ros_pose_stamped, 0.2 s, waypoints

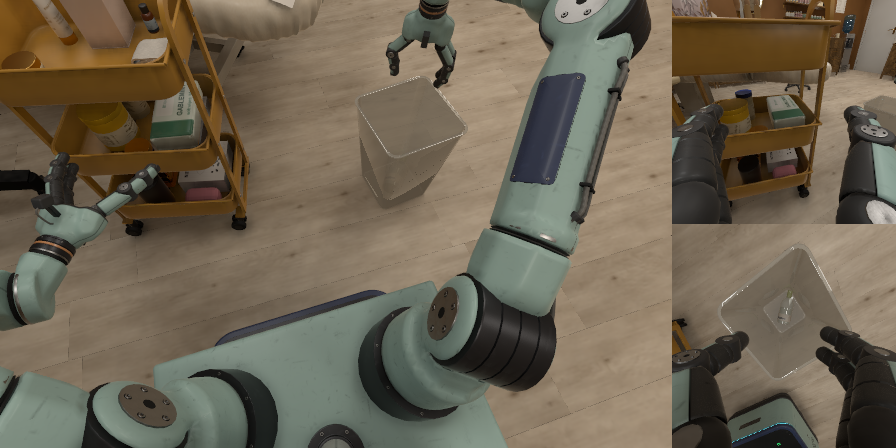R 713 -451 517, 9 -6 -99, -52 -85 0, 92, tips 0 -58 176, 15 57 178, -15 56 178. L 577 293 575, 90 -41 -12, -41 -91 5, 152, tips 0 92 177, 15 -91 178, -15 -91 178. Camera 31 -19 1163, 44 -14 -89, -30 -96 0
right_pose: {position: {x: 0.7128, y: -0.4511, z: 0.5170}, orientation: {x: 0.961, y: -0.272, z: 0.052, w: 0.016}}
right_gripper: {position: 0.0924}
right_thumb: {thumb_x: 0.0000, thumb_y: -0.0582, thumb_z: 0.1765}
right_index: {index_x: 0.0152, index_y: 0.0569, index_z: 0.1781}
right_middle: {middle_x: -0.0152, middle_y: 0.0564, middle_z: 0.1781}
left_pose: {position: {x: 0.5772, y: 0.2932, z: 0.5747}, orientation: {x: 0.735, y: -0.141, z: 0.644, w: 0.156}}
left_gripper: {position: 0.1523}
left_thumb: {thumb_x: 0.0000, thumb_y: 0.0921, thumb_z: 0.1766}
left_index: {index_x: 0.0152, index_y: -0.0906, index_z: 0.1780}
left_middle: {middle_x: -0.0152, middle_y: -0.0906, middle_z: 0.1780}

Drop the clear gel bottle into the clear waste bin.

finished: true
